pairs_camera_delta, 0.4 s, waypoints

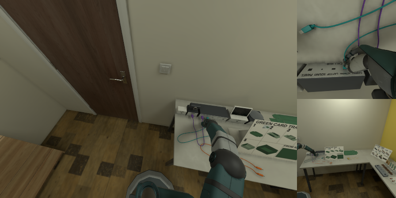R 526 179 885, 70 -34 63, -39 56 73, 0, tips 18 56 118, 23 71 125, 5 41 64. Base. Head 100 54. Camera 877, 0 -59 -81

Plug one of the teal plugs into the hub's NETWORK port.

position x=+1 y=-2 z=+5 rotation rx=-0.1 ry=+0.1 rz=+0.0 thumb thumb_x=+2 thumb_y=+10 thumb_z=-5 index index_x=-1 index_y=-9 index_z=-2 middle middle_x=+0 middle_y=+0 middle_z=+0 | base forward=+0 left=+0 turn_left=+0.0
